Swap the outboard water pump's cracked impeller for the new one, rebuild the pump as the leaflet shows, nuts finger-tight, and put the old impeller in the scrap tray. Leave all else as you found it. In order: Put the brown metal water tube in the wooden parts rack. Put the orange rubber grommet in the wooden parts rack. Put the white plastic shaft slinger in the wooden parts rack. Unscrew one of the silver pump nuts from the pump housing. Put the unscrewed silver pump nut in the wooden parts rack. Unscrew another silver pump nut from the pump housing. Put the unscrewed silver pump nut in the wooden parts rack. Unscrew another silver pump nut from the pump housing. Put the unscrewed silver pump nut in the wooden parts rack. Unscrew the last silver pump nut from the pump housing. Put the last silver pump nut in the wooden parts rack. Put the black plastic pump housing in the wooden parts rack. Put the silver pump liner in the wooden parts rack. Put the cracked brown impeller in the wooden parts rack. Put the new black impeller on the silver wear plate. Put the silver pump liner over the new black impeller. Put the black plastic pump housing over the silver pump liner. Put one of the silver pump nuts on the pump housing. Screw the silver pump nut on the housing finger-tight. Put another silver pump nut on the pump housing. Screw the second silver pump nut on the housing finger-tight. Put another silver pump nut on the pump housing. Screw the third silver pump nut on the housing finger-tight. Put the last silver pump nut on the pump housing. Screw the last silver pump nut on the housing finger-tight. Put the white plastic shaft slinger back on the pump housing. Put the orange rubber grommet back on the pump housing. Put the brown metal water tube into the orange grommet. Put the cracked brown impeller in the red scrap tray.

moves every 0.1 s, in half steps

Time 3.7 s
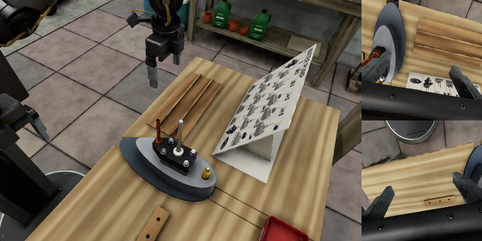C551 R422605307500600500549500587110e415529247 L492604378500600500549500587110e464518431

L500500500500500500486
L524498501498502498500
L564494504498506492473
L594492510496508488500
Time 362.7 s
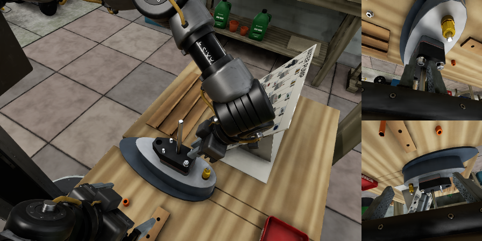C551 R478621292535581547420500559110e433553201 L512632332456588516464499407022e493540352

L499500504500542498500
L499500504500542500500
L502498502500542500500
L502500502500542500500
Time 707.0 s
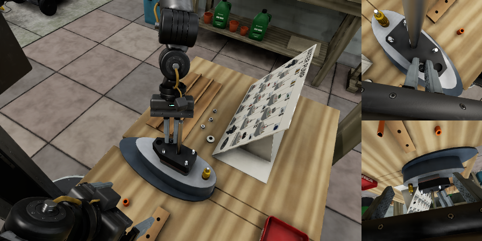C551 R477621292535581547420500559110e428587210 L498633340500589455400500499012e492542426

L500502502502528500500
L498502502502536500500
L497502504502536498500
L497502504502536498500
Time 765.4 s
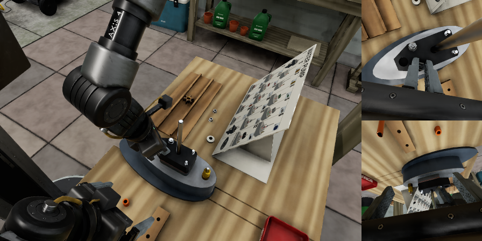C551 R477621292535581547420500559110e427586210 L494632333540590518541500409012e491524351

L500500500500542500500
L500500500500542500500
L500502500500542500500
L500502500502542500500e516512543
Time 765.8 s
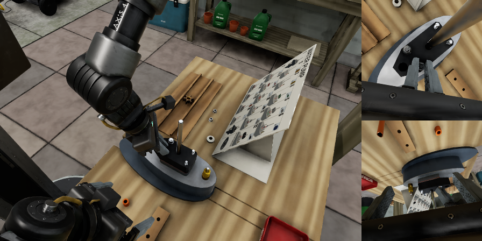C551 R477621292535581547420500559110e427586210 L494632333544590505512499401012e493524356

L500502500502542500500e520520556
L502500500502542502500
L500502500500542502500e519520564
L500502500500542500500e521532574
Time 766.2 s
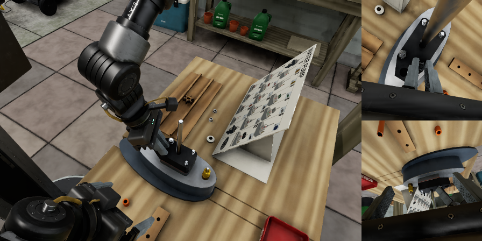C551 R477621292535581547420500559110e428586210 L494632332543590492482500402012e496527367

L500502500500542500500
L500502500500542500500
L500502500500540500500
L500500500500542500500
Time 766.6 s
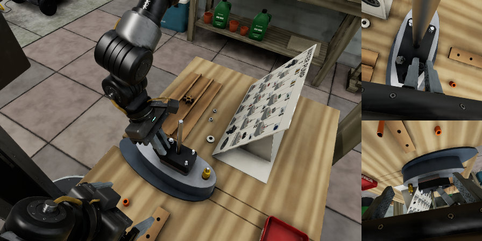C551 R477621292535581547420500559110e427586210 L494632332539590480454500411012e499532383

L498500500500542500500
L498500500500542500500
L498502500500542500500
L498502500500542500500
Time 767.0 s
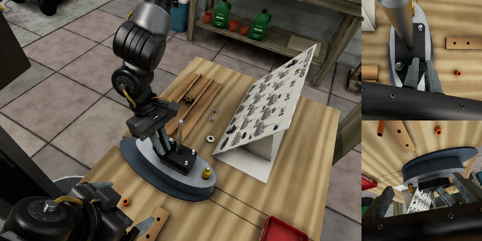C551 R477621292535581547420500559110e427586210 L494632332532590469430500428012e499536398

L498502500500542500500
L498502500502542502500
L498502500502534502500
L500502500500518500500
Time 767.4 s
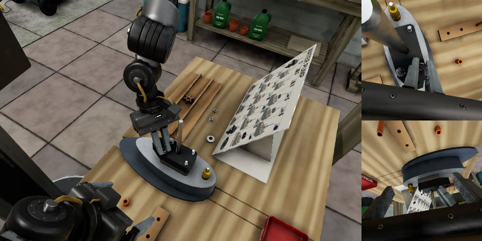C551 R477621292535581547420500559110e427586210 L494632332523590462414500449012e497539409

hold
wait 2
L500502500500500500515
L500502500500500500510
hold
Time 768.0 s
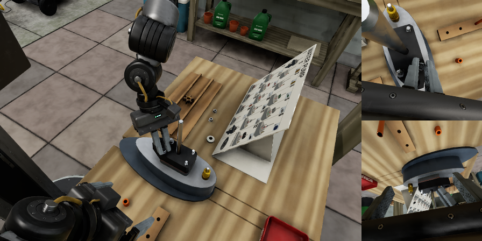C551 R477621292535581547420500559110e427586210 L494632332522590462414500450014e497540410

hold
L500500500500496500500
L500500500500482500500
L500500500500468500500e509484457
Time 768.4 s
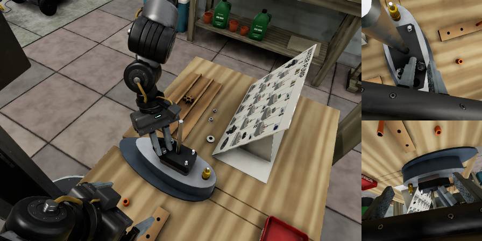C551 R477621292535581547420500559110e427586210 L494633332524590463416500445022e497540409

L502498500500460500500
L502498500502458500500
L502498502502456500500
L502500502500458500500
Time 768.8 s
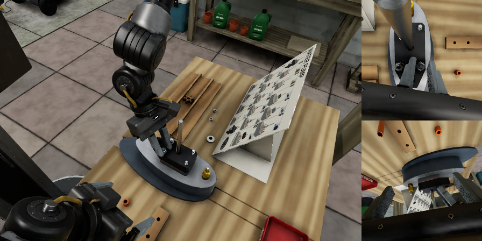C551 R477621292535581547420500559110e428586210 L494632332533590472435500424022e499536396

L502500502500458500500
L500500502500456500500
L500500500500456500500
L500500500502458500500
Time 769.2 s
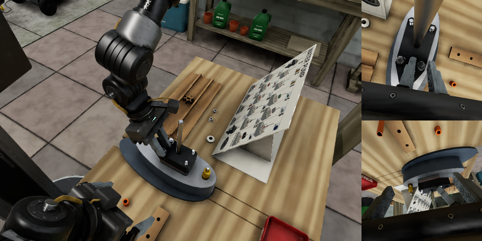C551 R477621292535581547420500559110e428586210 L494632332540590482461499408022e499533382

L502500500502458500500
L502500502500458500500
L499500504500456500500e488488433
L497500504500456500500
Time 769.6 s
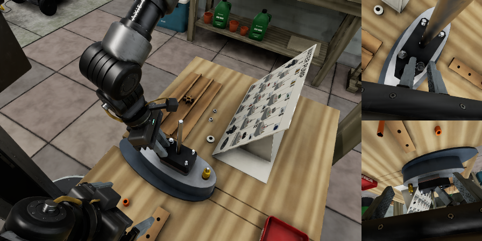C551 R477621292535581547420500559110e428586210 L494632333543590495489500401022e497531369

L498500502500458500500
L498502502502458500500
L500500502502458500500e480480446
L500500502500458500500
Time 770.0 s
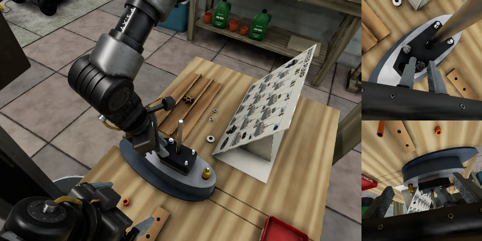C551 R477621292535581547420500559110e428586210 L494633333543590508519500402022e495529359

L500498502500458500500e484484461
L498498502500456500500
L498500502500458500500
L498502502500458500500
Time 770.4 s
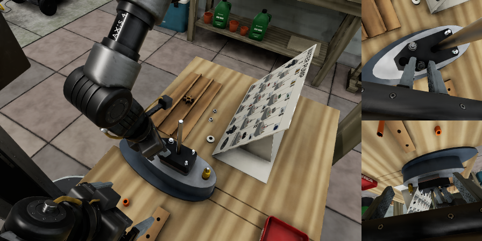C551 R477621292535581547420500559110e428586210 L494632333539590521548500412022e492527353

L498500502500458500500e488492476
L499500504500458500500e486486476
L500498502500458500500
L498498500500458500500
